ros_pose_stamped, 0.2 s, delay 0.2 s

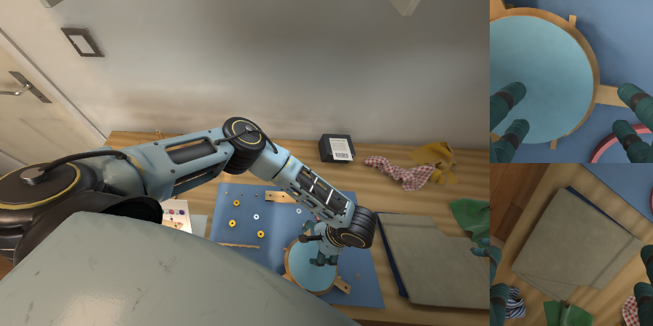R 378 -440 282, 0 0 -100, 50 87 1, 112, tips 19 -66 131, 19 66 131, -19 66 131, -19 -66 131. L 304 -112 83, -5 8 -100, 84 54 0, 76, tips 19 46 132, 19 -46 132, -19 -47 131, -19 46 131. Base. Head 29 57. Camera 114 30 709, 47 26 -84, 48 -88 0
right_pose: {position: {x: 0.3780, y: -0.4402, z: 0.2820}, orientation: {x: 0.257, y: 0.966, z: 0.002, w: 0.001}}
right_gripper: {position: 0.1117}
right_thumb: {thumb_x: 0.0186, thumb_y: -0.0659, thumb_z: 0.1311}
right_index: {index_x: 0.0186, index_y: 0.0657, index_z: 0.1312}
right_middle: {middle_x: -0.0186, middle_y: 0.0657, middle_z: 0.1312}
right_ring: {ring_x: -0.0186, ring_y: -0.0657, ring_z: 0.1312}
left_pose: {position: {x: 0.3045, y: -0.1123, z: 0.0825}, orientation: {x: -0.477, y: -0.878, z: -0.024, w: 0.041}}
left_gripper: {position: 0.0757}
left_thumb: {thumb_x: 0.0185, thumb_y: 0.0462, thumb_z: 0.1315}
left_index: {index_x: 0.0186, index_y: -0.0456, index_z: 0.1317}
left_middle: {middle_x: -0.0186, middle_y: -0.0465, middle_z: 0.1314}
left_ring: {ring_x: -0.0186, ring_y: 0.0461, ring_z: 0.1314}
base: {forward: 0.0000, left: 0.0000, turn_left: 0.000}
head: {pan: 0.500, tilt: 1.000}

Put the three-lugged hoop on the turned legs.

right_pose: {position: {x: 0.3780, y: -0.4404, z: 0.2818}, orientation: {x: 0.257, y: 0.966, z: 0.003, w: 0.002}}
left_pose: {position: {x: 0.3143, y: -0.1074, z: 0.0821}, orientation: {x: -0.608, y: -0.791, z: -0.050, w: 0.043}}
left_gripper: {position: 0.0688}
left_thumb: {thumb_x: 0.0185, thumb_y: 0.0433, thumb_z: 0.1310}
left_index: {index_x: 0.0186, index_y: -0.0417, index_z: 0.1312}
left_middle: {middle_x: -0.0186, middle_y: -0.0429, middle_z: 0.1314}
left_ring: {ring_x: -0.0186, ring_y: 0.0424, ring_z: 0.1314}
base: {forward: -0.0001, left: 0.0000, turn_left: 0.000}
head: {pan: 0.499, tilt: 0.998}
